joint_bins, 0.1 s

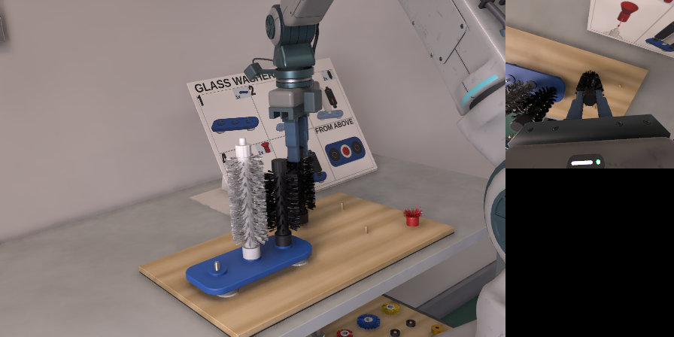R joints 1 37 -6 84 4 60 -42, 637 -52 154, 0 0 -100, 57 -82 0, 23. Torso joints 512. Camera -234 418 434, 88 -38 -29, -42 -91 -7

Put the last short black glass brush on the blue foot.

128 128 128 128 128 129 128 0 128
